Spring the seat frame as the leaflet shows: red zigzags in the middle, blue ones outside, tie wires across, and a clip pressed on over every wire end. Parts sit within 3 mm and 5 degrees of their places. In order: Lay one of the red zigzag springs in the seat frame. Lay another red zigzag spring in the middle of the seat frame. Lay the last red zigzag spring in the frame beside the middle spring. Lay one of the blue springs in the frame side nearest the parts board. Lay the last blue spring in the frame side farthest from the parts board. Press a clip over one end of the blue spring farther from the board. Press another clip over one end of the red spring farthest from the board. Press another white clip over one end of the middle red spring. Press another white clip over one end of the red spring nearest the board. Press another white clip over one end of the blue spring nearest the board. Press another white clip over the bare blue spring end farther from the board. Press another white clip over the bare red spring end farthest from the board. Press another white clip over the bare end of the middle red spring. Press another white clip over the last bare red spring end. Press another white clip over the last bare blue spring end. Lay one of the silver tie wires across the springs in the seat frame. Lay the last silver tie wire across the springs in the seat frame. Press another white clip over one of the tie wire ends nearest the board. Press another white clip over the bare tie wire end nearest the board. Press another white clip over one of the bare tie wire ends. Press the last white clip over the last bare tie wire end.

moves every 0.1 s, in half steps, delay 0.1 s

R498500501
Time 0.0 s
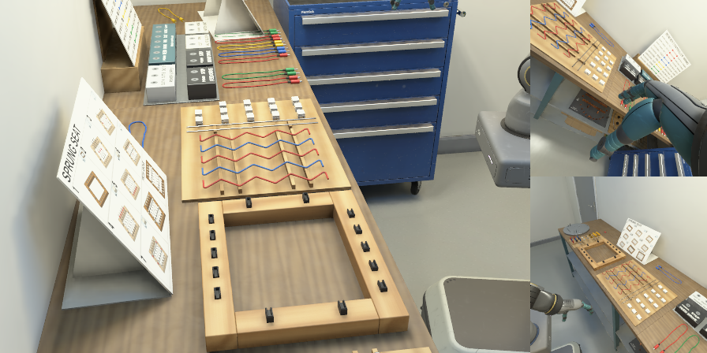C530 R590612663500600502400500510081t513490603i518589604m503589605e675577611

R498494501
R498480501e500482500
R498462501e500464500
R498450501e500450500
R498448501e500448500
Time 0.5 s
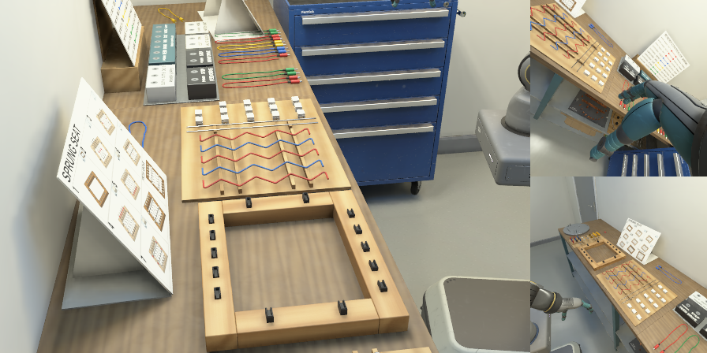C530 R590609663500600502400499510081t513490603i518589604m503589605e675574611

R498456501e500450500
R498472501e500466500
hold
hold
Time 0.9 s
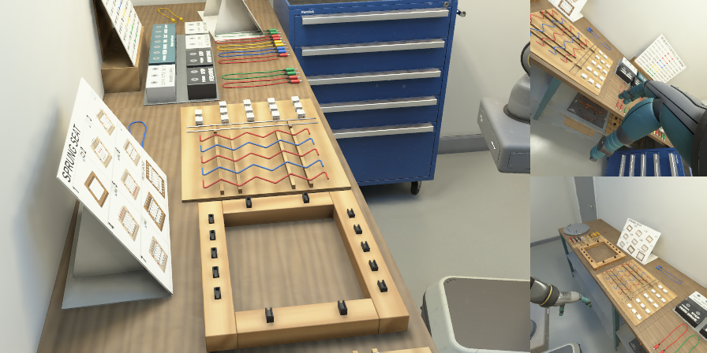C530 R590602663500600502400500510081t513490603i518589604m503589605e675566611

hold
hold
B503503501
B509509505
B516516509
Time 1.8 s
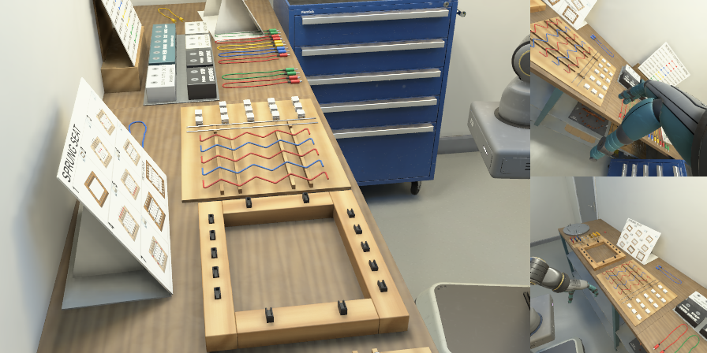C530 R578601651500600502400499506081t513490603i518589604m503589605e664565602

B543545523
B545548525
B547549525
B547549525
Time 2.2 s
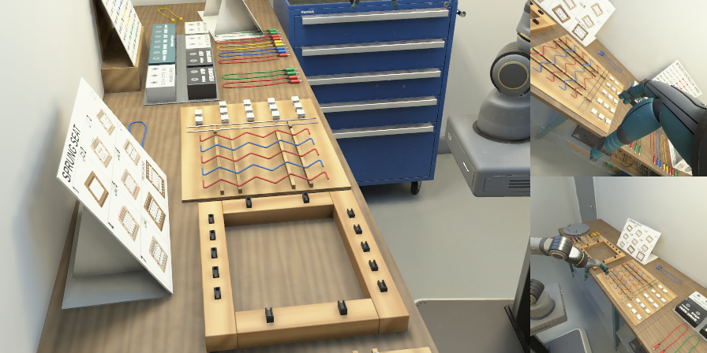C530 R556601627500600502400500500081t513490603i518589604m503589605e646566584

B546548524
B544546523
B540542521
B536537519
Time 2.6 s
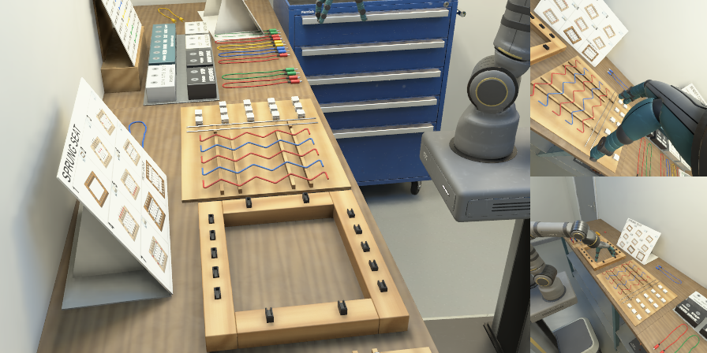C530 R534601598499600502400500492081t513490603i518589604m503589605e626566562

B530532516
B524525513
B518518509
B510510506
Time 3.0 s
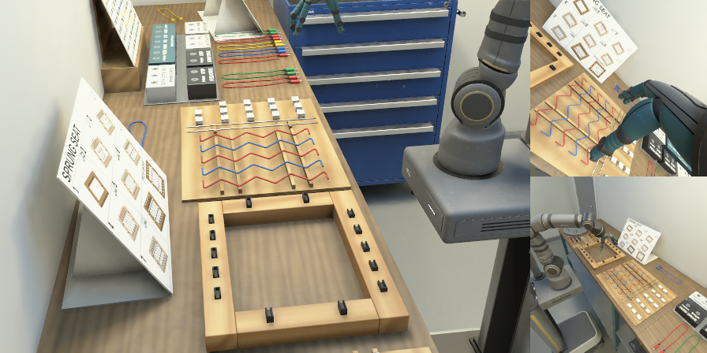C530 R520601578499600502401500487081t513490603i518589604m503589605e615566547

hold
hold
hold
hold
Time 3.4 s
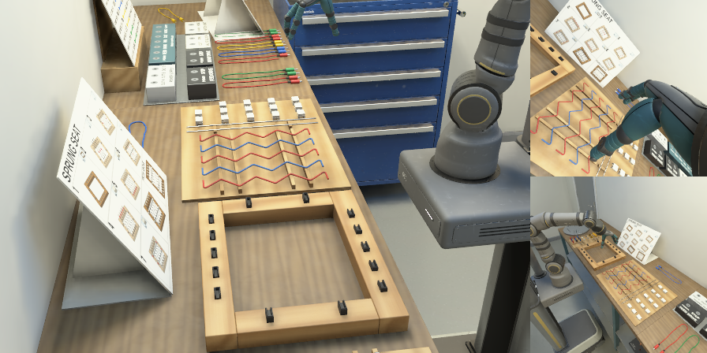C530 R518601575499600502401500486081t513490603i518589604m503589605e612566544

hold
hold
Ri501500500
Ri502500500m501500500
Rm502500500
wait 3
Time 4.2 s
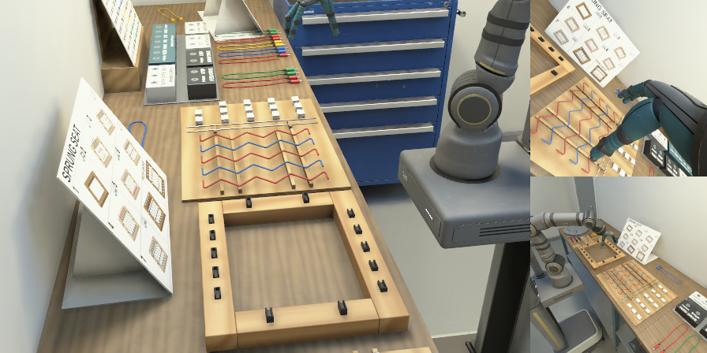C530 R518601575499600502401500486081t513490603i520589604m505589605e612566544

hold
R496506504t500501500i500496501m500498500
R491512509500498500500t500507501i500490501m500493500
R483524515500494500500t500511501i500486501m500488500
R478536522500490500500t500515501i500488500m500488500
R469552531500484500500t500513500i500489500m500488500
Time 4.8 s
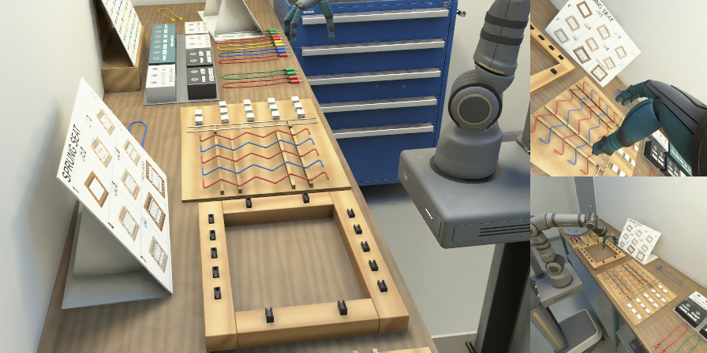C530 R516604576499600502401499484069t513497604i520577606m505581605e611565545

R462566539500476500500t500512500i500489500m500488500
R454580547500468500500t500512500i500488500m500488500
R450588552500462500500t500513500i500489500m500488500
R448590553500460500500t500511500i500488500m500488500
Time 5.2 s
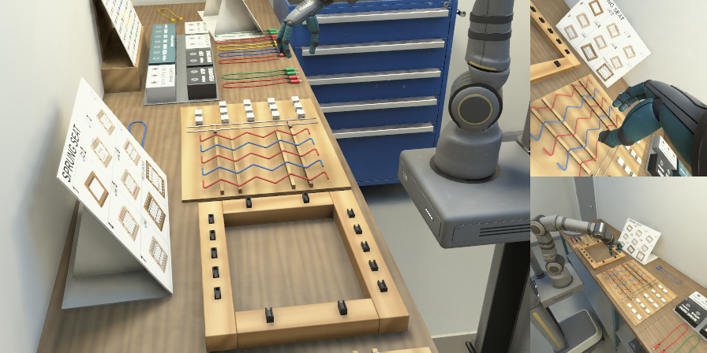C530 R510615583499600501405500469041t513512605i520564606m505567605e601565549

R448590553500458500500t500510500i500489500m500488500
R450588552501456502500t500510500i500494500m500492500
R450588552501456502500t500503500i500496500m500495500
R450590552501456502500t500504500m500496500
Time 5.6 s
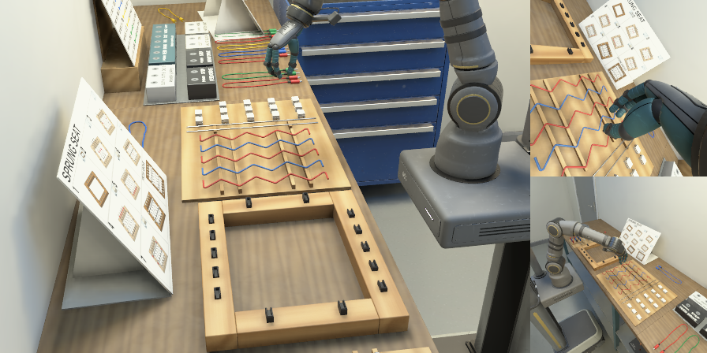C530 R501631592499600501416500446017t513524605i520553606m505554605e582568557

R449594550501456502500t500502499i500497499m500498499
R449598550500458500500t501510497i499494498m500495498
R450602547500462500500t500502499i500499499m500499499
R456598542500470500500t500500501i500501501m500500501
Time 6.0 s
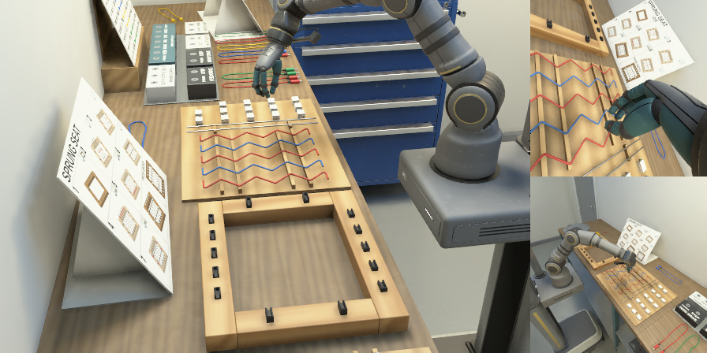C530 R492647600499600501433500426007t513529603i519549604m505550604e565580568

R463590534501476502500i501503501
R473576527m500501501
R482562518
R490544512
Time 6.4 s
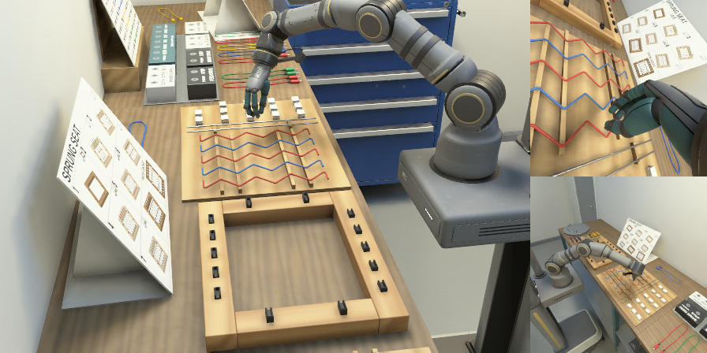C530 R485663606499600501443500418011t513527605i520551605m505551605e555595577

R494530505
hold
R498506501
hold
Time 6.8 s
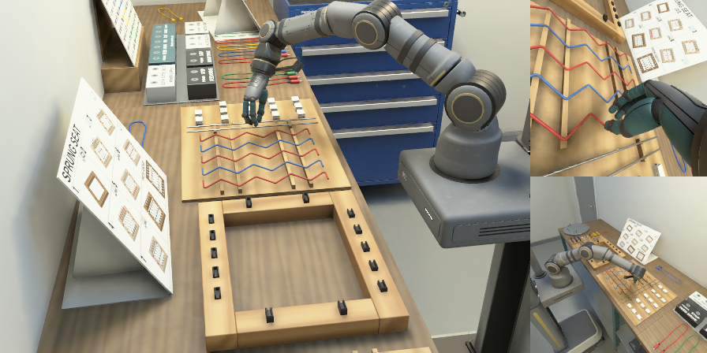C530 R484668607498600501443500418011t513527605i520551605m505551605e553600579

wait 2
R499504498
R496508497
R495518498
R495526498
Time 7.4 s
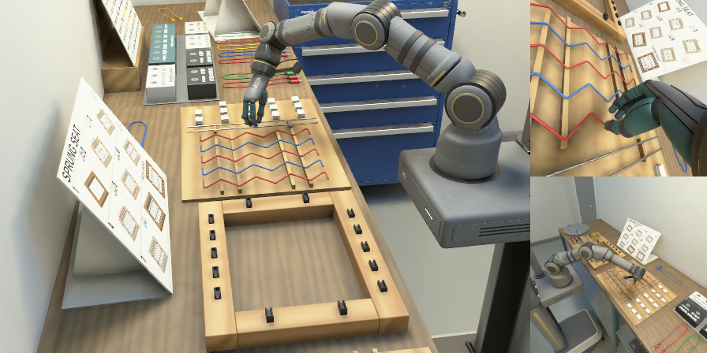C530 R484669607498600501443500418011t513527605i520551605m505551605e553600579

R495532498
R497532499
R500528500
R500522500
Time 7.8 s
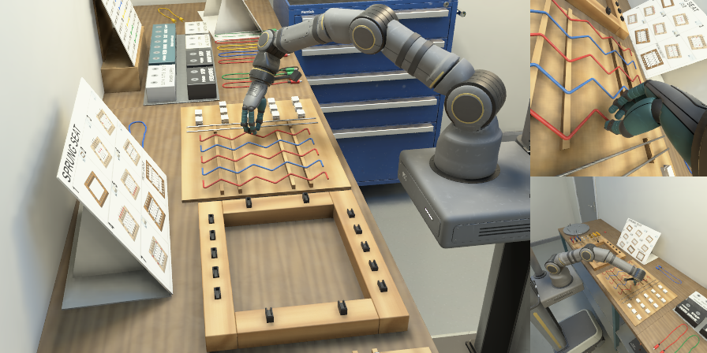C530 R483674607498600501443500418011t513527605i520551605m505551605e552603580

R500516500
R500510500
hold
hold
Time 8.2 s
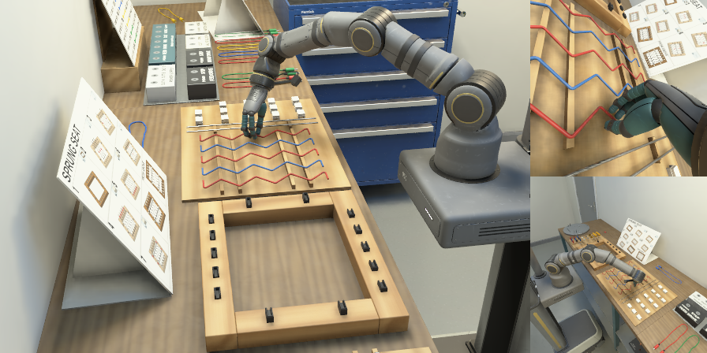C530 R483677607498600501443500418011t513527605i520551605m505551605e551604581

R500500500
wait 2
Rt500506500i500495500m500495500
hold
Rt500507500i500495500m500495500
Rt500506500i500494500m500494500
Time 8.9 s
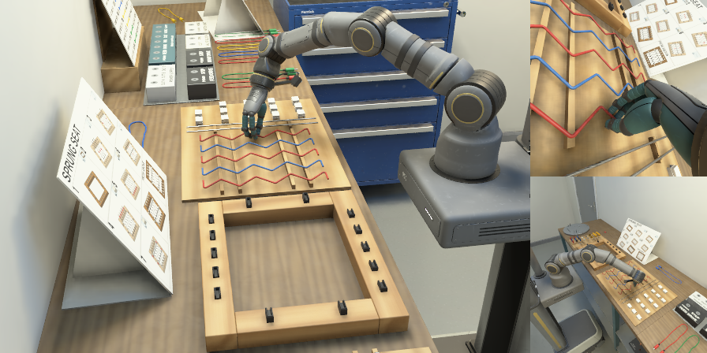C530 R483677607498600501443500418005t513531605i520548606m505548606e551604581

Rt500502499i500496500m500498499
Rt500504498i499498499
hold
Ri499500499
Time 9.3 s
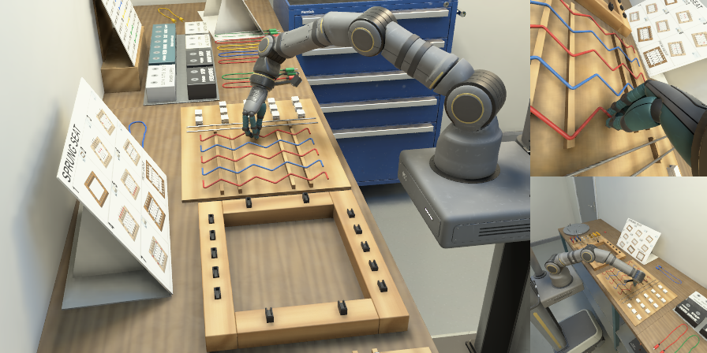C530 R483677607498600501443500418001t513532605i521545606m505546606e551604581

hold
hold
hold
hold
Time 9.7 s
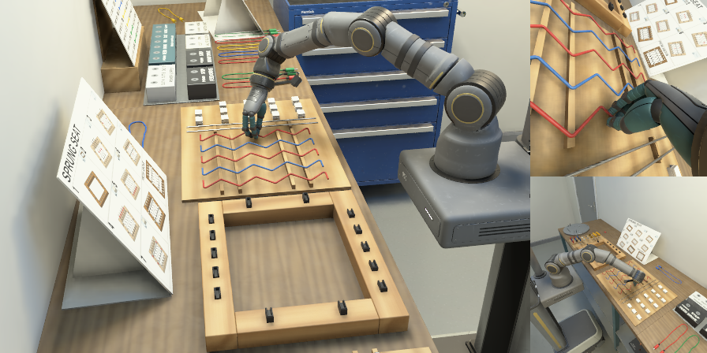C530 R483677607498600501443500418001t513533605i520547606m505547605e551604581

R500496500
R500490500
R499482498
R500474496
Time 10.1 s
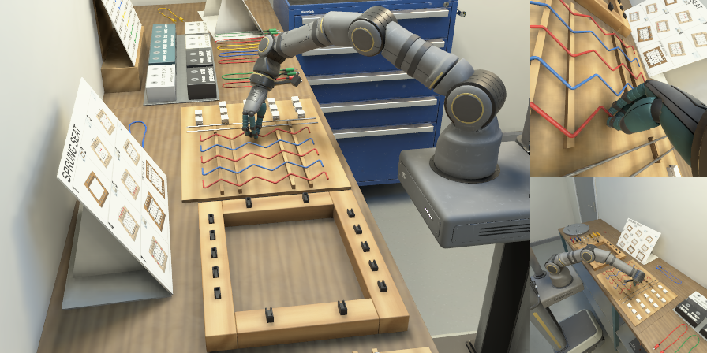C530 R483676607498600501443500418001t513533604i520547606m505547605e552604581

R501464488
R504458480
R505454466
R507456452
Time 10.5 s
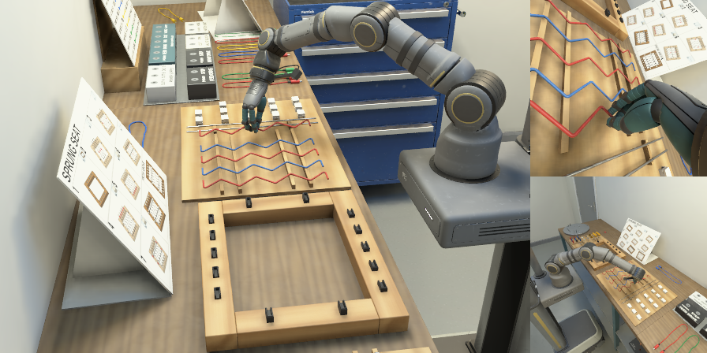C530 R484671605498600501443500418001t513533604i520547606m505547605e553600579

R510458435
R512462422
R514466408
R517470395
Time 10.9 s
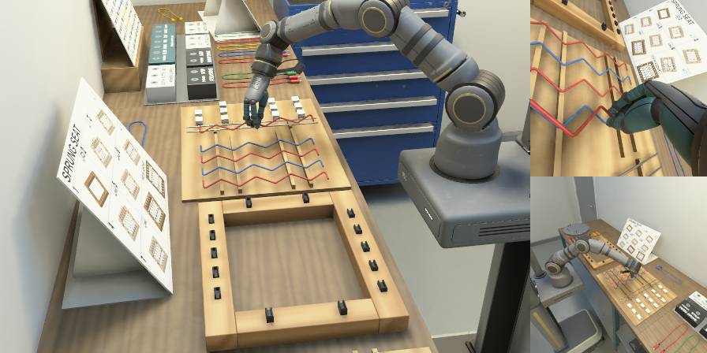C530 R485664595498600501443500418001t513533604i520547606m505547605e556590573

R518476384
R520480374497498499500
R520482369
R520486367
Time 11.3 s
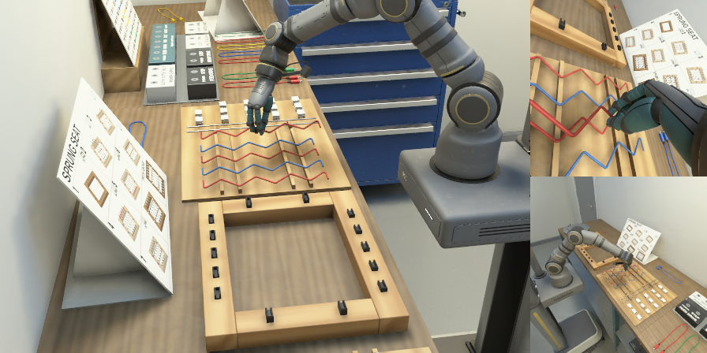C530 R488660576498600501443500418001t513533604i520547606m505547605e562580563

R520488367
R521492369
R519494368
R519498368
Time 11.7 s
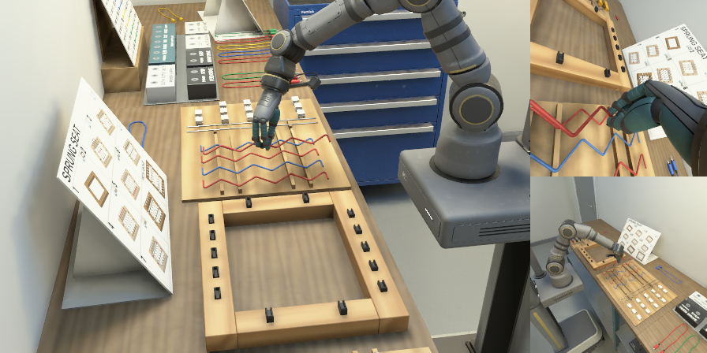C530 R492657553498600501443499418001t513533604i520547606m505547605e570573555

R518500366
R518502366
R519504368
R518506370
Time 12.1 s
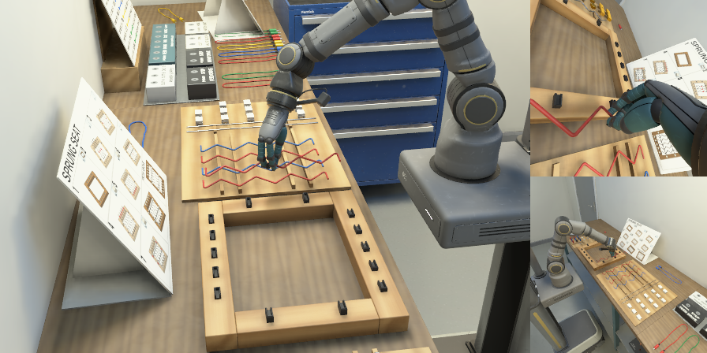C530 R495657529498600500443499418001t513533604i520547606m505547605e575570549

R519508377500500500500
R519512385
R517516400
R512520416
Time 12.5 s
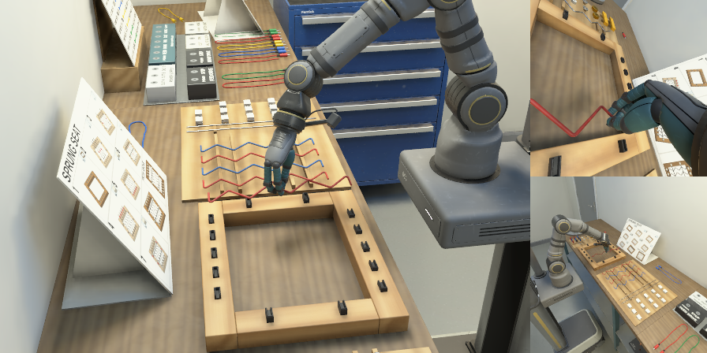C530 R499659508499600501443500418001t513533604i520547606m505547605e576570544

R510524435e487508475
R507524452
R504522471
R502516486
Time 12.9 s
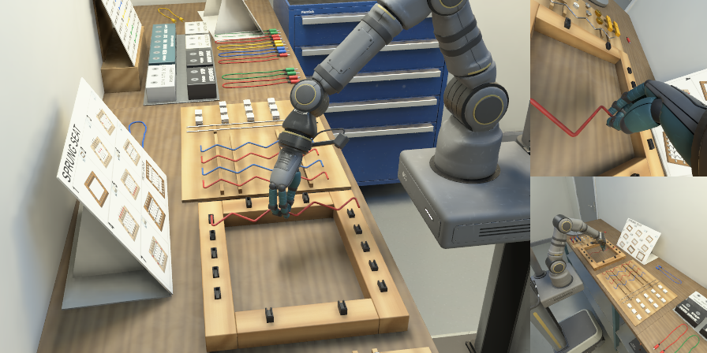C530 R501663495499600501444500417001t513533604i520547606m505547605e574571539

R500510496
hold
hold
hold
